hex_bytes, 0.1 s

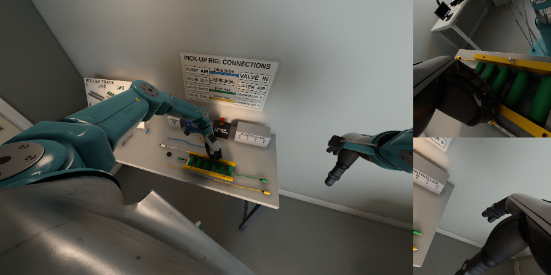R 336 320 199, 0 100 0, 57 0 82, 96, tips 15 -12 123, 21 106 124, 4 106 125. L 30 596 423, 0 100 0, -70 0 72, 24, tips 17 -26 125, 24 -65 126, 6 -65 125. Base. Head 35 47. Camera 667, 0 73 68, 100 0 0

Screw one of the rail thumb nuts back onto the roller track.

8008008008008008000008008008008008008008008008007FE7FC7F47F7804567B898008198018047F18018007EF800800800800800800
